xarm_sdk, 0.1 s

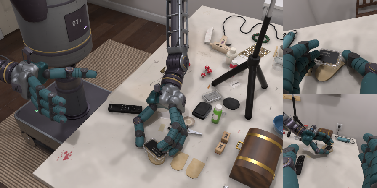R 489 -388 230, 97 24 -7, 25 -96 15, 202, tips 0 -119 232, 37 116 235, 0 116 235, -37 116 235. L 771 -322 49, 19 -89 -42, -97 -9 -24, 72, tips 0 55 232, 37 -45 234, 0 -45 234, -37 -62 235. Camera 1062 -889 890, -38 62 -68, 85 52 0
right.set_servo_cartesian([489.4, -388.0, 230.3, 116.0, -80.6, 78.4])
right.set_gripper_position(850)
right.move_thumb(0.0, -119.0, 232.1)
right.move_index(36.8, 116.3, 234.7)
right.move_middle(0.0, 116.3, 234.7)
right.move_ring(-36.8, 116.3, 234.7)
left.set_servo_cartesian([771.0, -321.6, 48.9, -149.9, -60.8, -111.4])
left.set_gripper_position(304)
left.move_thumb(0.0, 55.4, 231.9)
left.move_index(36.8, -45.0, 233.8)
left.move_middle(0.0, -45.0, 233.8)
left.move_ring(-36.8, -62.3, 235.0)

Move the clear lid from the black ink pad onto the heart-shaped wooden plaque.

right.set_servo_cartesian([489.1, -387.9, 230.4, 115.6, -80.6, 78.9])
left.set_servo_cartesian([771.1, -320.8, 43.8, -150.9, -60.3, -111.6])
left.set_gripper_position(240)
left.move_thumb(0.0, 49.7, 231.0)
left.move_index(36.9, -44.6, 233.7)
left.move_middle(0.0, -44.6, 233.7)
left.move_ring(-36.9, -51.5, 234.0)
